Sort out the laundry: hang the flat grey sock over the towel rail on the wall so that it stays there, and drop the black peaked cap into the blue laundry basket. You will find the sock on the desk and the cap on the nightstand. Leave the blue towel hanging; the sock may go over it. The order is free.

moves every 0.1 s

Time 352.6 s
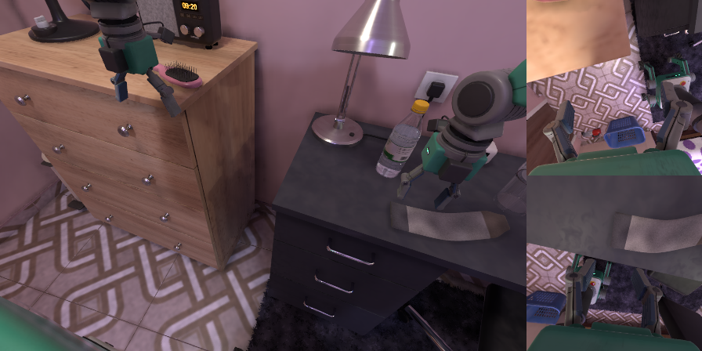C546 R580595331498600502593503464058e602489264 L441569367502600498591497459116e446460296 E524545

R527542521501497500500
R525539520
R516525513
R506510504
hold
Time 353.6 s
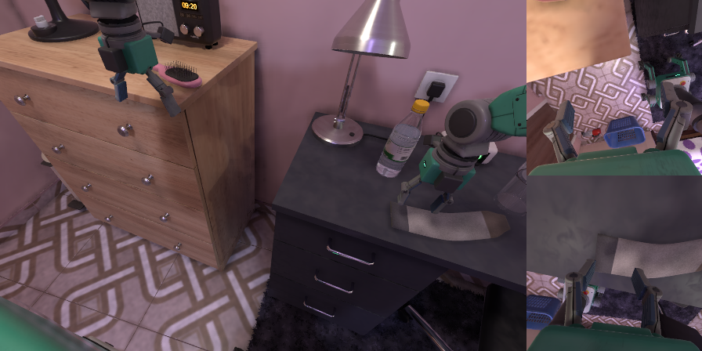C546 R588608338498600503594503466058e605504271 L441569367502600498591497459116e446460296 E524545

hold
hold
R501512498
R501522498
R501526498
R501521499
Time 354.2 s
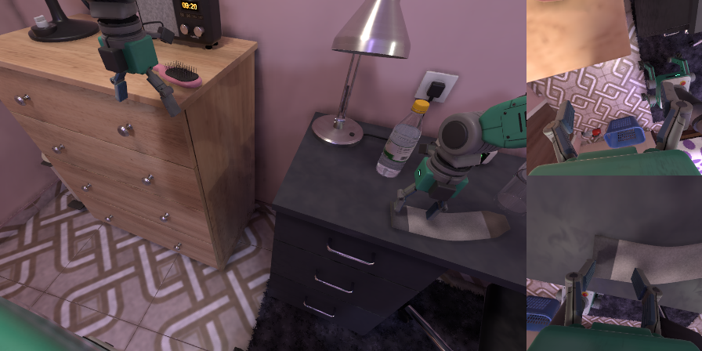C546 R588615338498600503594503466058e604508273 L441569367502600498591497459116e446460296 E524545

R500517498
R501514498
R501509499
hold
hold
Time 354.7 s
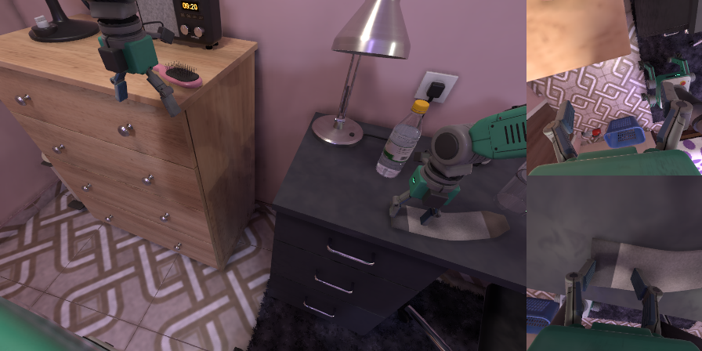C546 R588619338497600503594504466057e604511275 L441569367502600498591497459116e446460297 E524545

hold
R502505498499500500490
R502505498499500500490
R502505498500500500490
hold
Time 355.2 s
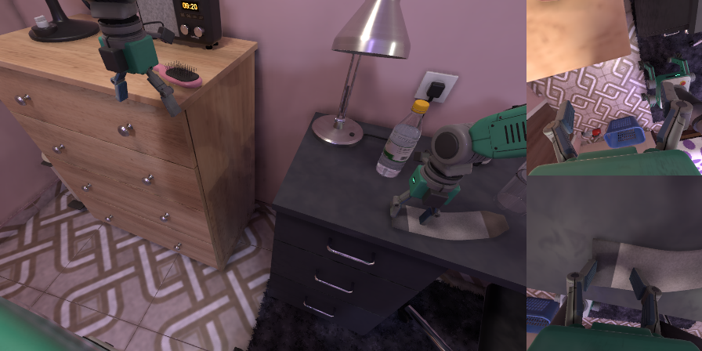C546 R588619338497600503594504466048e604512275 L441569367502600498591497459116e446461297 E524545

R502505498500500499490
R502506498499500499490
R502506498499500500490
R502506497500500500490
R503506497500500500490
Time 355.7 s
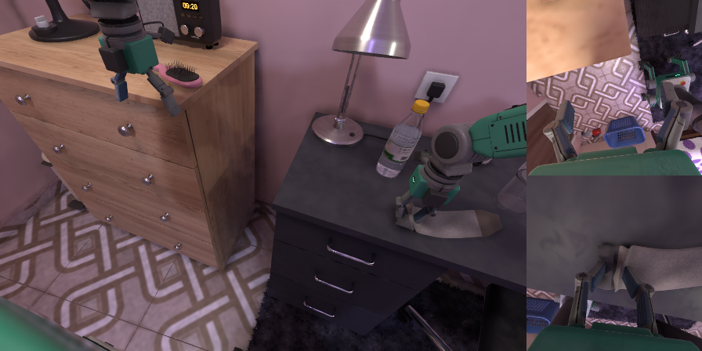C546 R588619338498600504594504466026e604511275 L441569367502600498591497459116e446461297 E524545

R502506497499500500490
R502506497499500500490
R502506498500500500490
R502506497500500499492
R502506497499500499494
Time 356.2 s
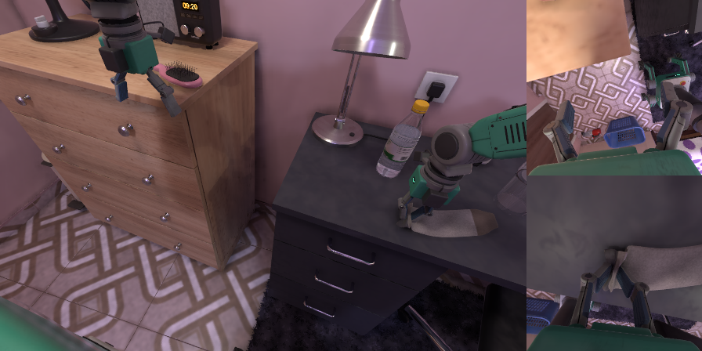C546 R588619338498600504594503466009e604511275 L441569367502600498591497459116e446461297 E524545

R502506498499500500495
R502505498499500500495
hold
hold
hold
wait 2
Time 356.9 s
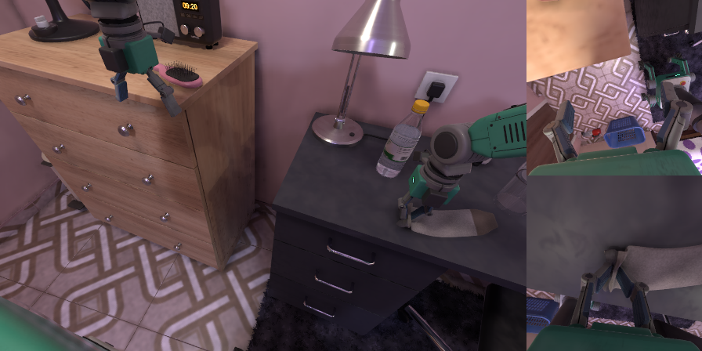C546 R588619338498600503594503466008e604512275 L441569367502600498591497459116e446461297 E524545

R508488496 L519501488500497500500
R513471494e493480495 L536502476500493500500
R516458493e496473491 L546501468500492500500
R515457491 L546500467501492500500
R512457490 L544502468500492500500
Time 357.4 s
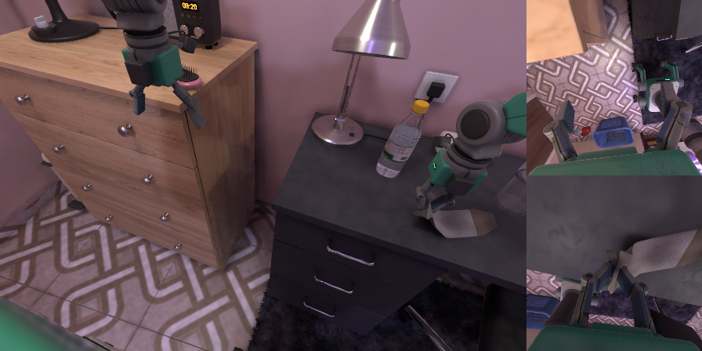C546 R592605336498600503594503466008e608502268 L457570356502600499595498469116e458458289 E524545

R508458487500498500500 L544503469500492500500
R505457484500492500500 L544502470500492499500
R503456480500484500500 L544501470500492499500
R501457475499479500500 L543502470500492499500
R499458472499477500500e497474478 L543502470500492499500e505501496
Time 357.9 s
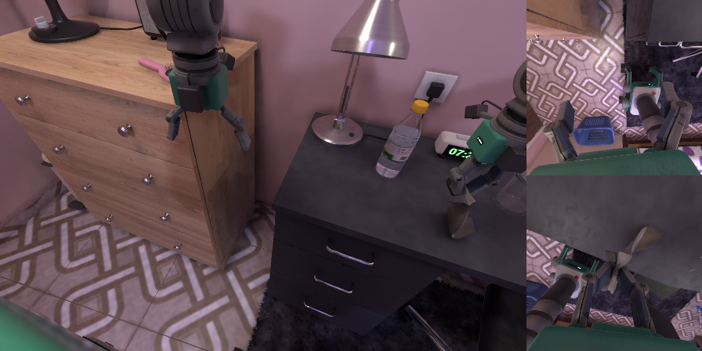C546 R594585329497600503598503480008e612486255 L476572342502600499598498482116e472459277 E524545

R497458469500477500500e497475476 L543502470500492499500e495499501
R496457467500477500500e497475475 L541501472500493499500e486497507
R496457467499477500500 L526500482500496499500e482496514
R495457468499476500500 L511500493e481497518
R495457468499477500500
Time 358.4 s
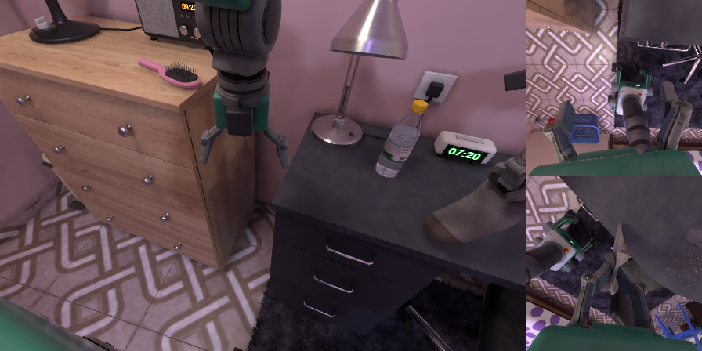C546 R592560312497600502597503525008e619474236 L493573331502600500600498493116e475459272 E524545

R495456467499477500500
R496456467499477500500 L501499500500500500500
R496457468499477500500
R497458468499477500500
R497460470499478500500e494491486 L501500499
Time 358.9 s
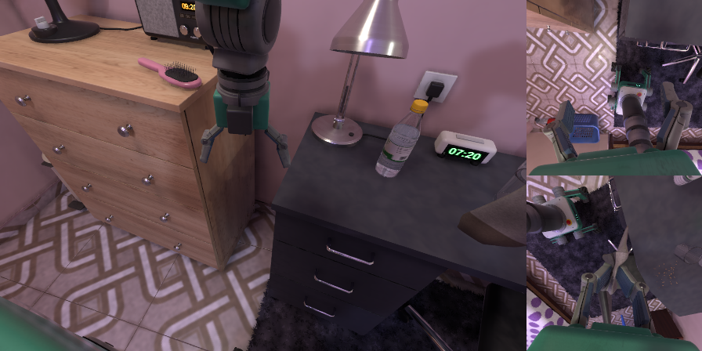C546 R590538296497600500579503561008e624469216 L493572331502600499600498493116e475459272 E524545

R499474479500486500500
R501490491
R502500499499499500500
hold
hold
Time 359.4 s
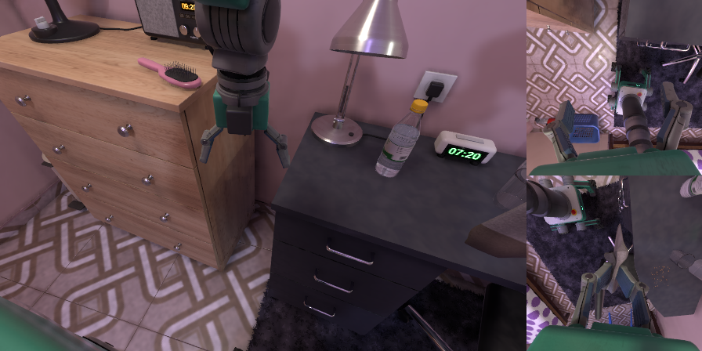C546 R589531291497600499571503570008e626469211 L493573331502600499600498493116e475459272 E524545

hold
hold
hold
hold
hold
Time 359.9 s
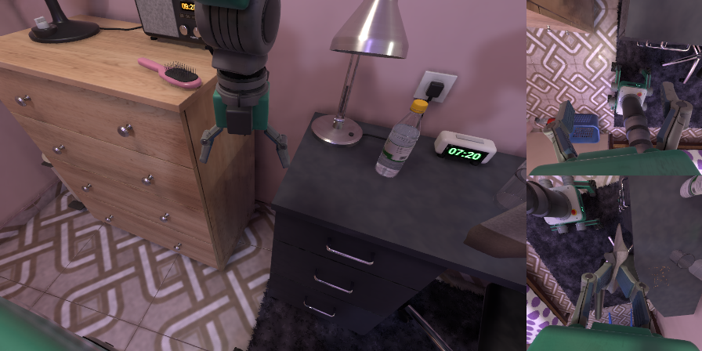C546 R589531291497600499571503570008e626469211 L493573331502600499600498493116e475459272 E524545

hold
hold
R502500498500499500500
hold
hold
